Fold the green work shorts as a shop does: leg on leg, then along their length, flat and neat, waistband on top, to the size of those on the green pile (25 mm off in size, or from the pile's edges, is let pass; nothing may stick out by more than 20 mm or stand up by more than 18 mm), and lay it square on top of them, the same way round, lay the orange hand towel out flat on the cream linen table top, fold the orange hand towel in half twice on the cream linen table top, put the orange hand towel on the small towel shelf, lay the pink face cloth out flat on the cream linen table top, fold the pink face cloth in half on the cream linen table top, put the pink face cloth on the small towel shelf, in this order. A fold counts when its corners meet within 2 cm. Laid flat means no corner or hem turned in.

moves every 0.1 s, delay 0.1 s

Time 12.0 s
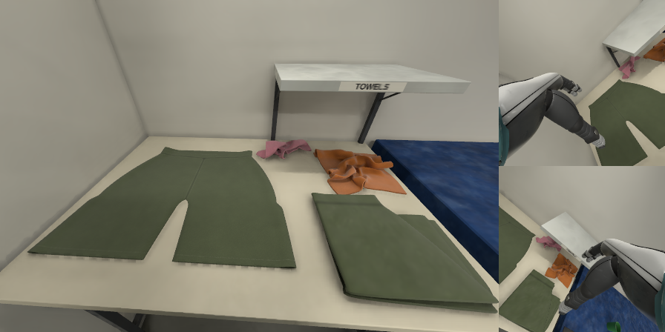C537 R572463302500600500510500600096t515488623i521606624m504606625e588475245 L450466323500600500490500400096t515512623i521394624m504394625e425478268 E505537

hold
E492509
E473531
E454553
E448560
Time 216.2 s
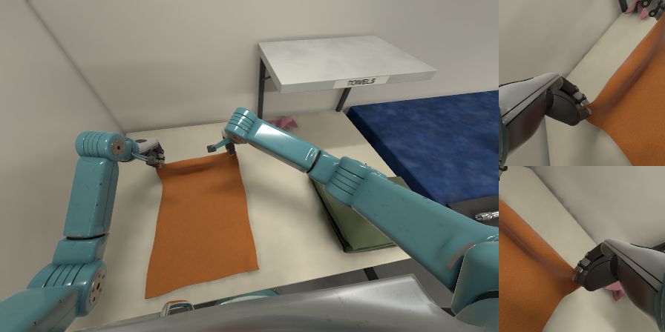C552 R486615357500600500468500595001t516540623i521556625m504555624e557577299 L425615344500600500501500400001t516460623i522444625m504445624e417598255 E492552

R505485478500497500500 L506485478499503500500
R505486477499497500500 L505486478500503500500
R505487476499497499500 L505487476500503500500i499510496
R505489477500497499500 L505488477499503500500
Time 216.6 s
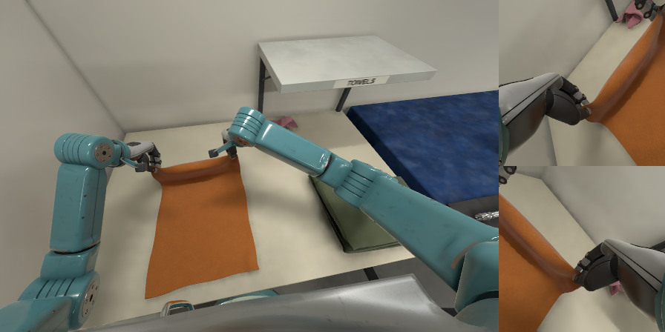C552 R488609347500600500464500593001t516540623i521556625m504554624e563579298 L427609334500600501496501400000t516460623i522443625m504445624e415599250 E492552

R504491479500497500500 L505491479499503500500
R504494483499498500500 L505494483
R503495487 L503495487
R501497493 L501497493500501500500
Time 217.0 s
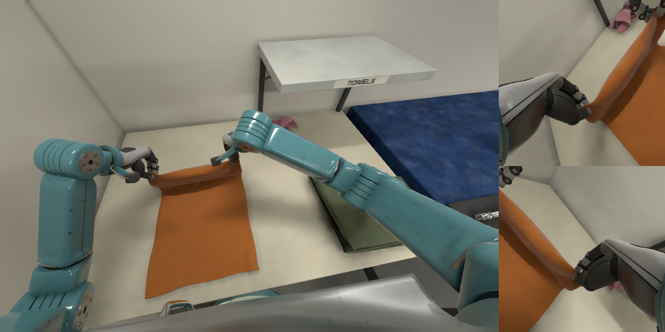C552 R490605339500600500460500592000t516540623i521556625m504554624e566580297 L429605325500600500493500400000t516460623i522443625m504445624e414600246 E492552

hold
hold
R500500500 L501500500
R500500499500499500500
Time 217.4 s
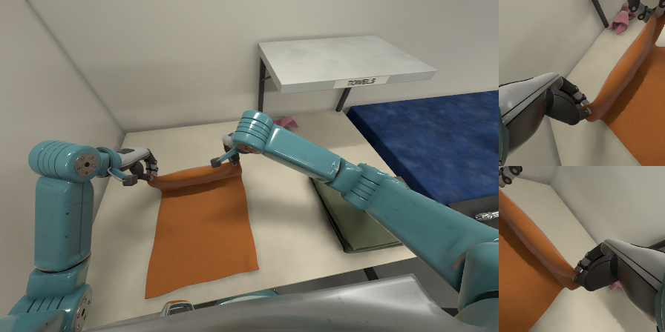C552 R490605338500600500460500592000t516540623i521556625m504554624e567580297 L429605324500600500492500400000t516460623i522443625m504445624e414601245 E492552

hold
hold
hold
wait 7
B498499500
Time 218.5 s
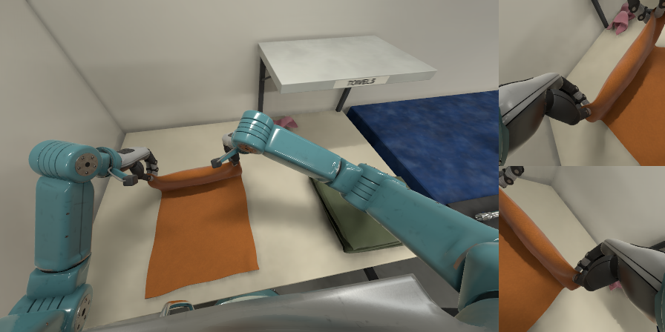C552 R490605338500600500460500592000t516540623i521556625m504554624e567580297 L429605324500600500492500400000t516460623i522444625m504445624e414601245 E492552

B488496500
B473492500
L501498497500500500500 B461489501
B456487501
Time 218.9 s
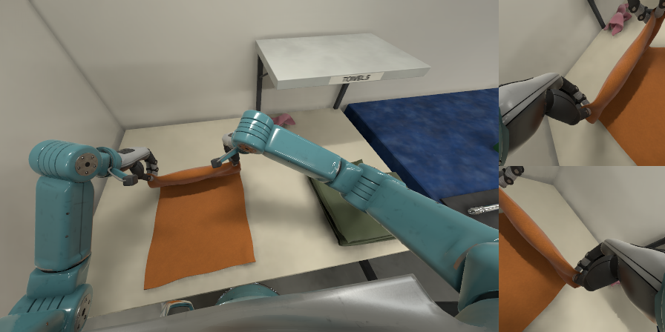C552 R490605337500600499460501592000t516540623i521556625m504554624e566580298 L429605324500600500492500400000t516460623i522444625m504445624e413600247 E492552

R500500500 B459488501
B469491501
B484495500
hold
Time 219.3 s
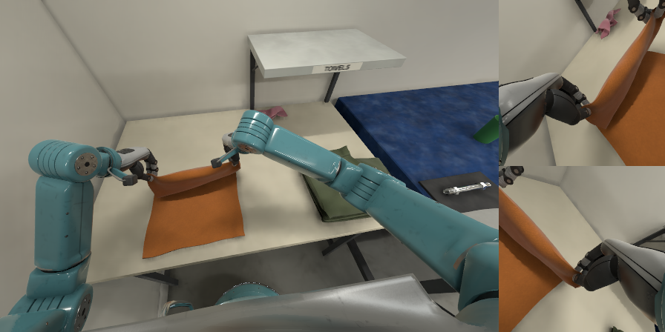C552 R490605338500600500460500592000t516540623i521556625m504554624e566580299 L429605324500600500492500400000t516460623i522444625m504445624e413601247 E492552

hold
hold
hold
hold
